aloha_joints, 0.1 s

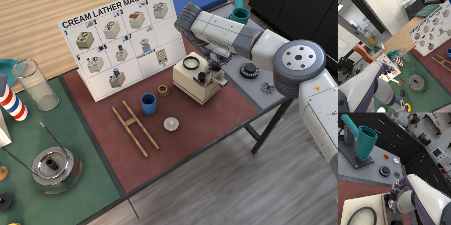R joints 94 23 -114 39 81 -102 128, 669 -393 136, 0 0 -100, -43 -90 0, 16, tips 15 31 124, 24 62 126, 7 63 125, -10 43 56, -22 42 51. L joints 96 47 -57 101 71 -103 46, 564 233 409, 0 0 -100, -100 0 0, 96, tips 15 12 123, 21 -106 124, 4 -106 125, -13 -107 122, -28 -104 102. Torso joints 680. Camera 227 82 794, 45 -29 -84, -54 -84 0
[1.675, 0.814, -0.993, 1.762, 1.239, -1.792, 0.804, 1.00, 0.015, 0.012, 0.123, 0.021, -0.106, 0.124, 0.004, -0.106, 0.125, -0.013, -0.107, 0.122, -0.028, -0.104, 0.102, 1.632, 0.409, -1.995, 0.680, 1.417, -1.775, 2.233, 0.17, 0.015, 0.031, 0.124, 0.024, 0.062, 0.126, 0.007, 0.063, 0.125, -0.010, 0.043, 0.056, -0.022, 0.042, 0.051, 0.680]

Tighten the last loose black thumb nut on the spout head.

[1.674, 0.814, -0.993, 1.761, 1.239, -1.791, 0.804, 1.00, 0.015, 0.012, 0.123, 0.021, -0.106, 0.124, 0.004, -0.106, 0.125, -0.013, -0.107, 0.122, -0.028, -0.104, 0.102, 1.632, 0.404, -1.995, 0.669, 1.416, -1.775, 2.226, 0.03, 0.016, 0.031, 0.124, 0.024, 0.063, 0.126, 0.007, 0.064, 0.125, -0.010, 0.042, 0.056, -0.022, 0.042, 0.051, 0.680]
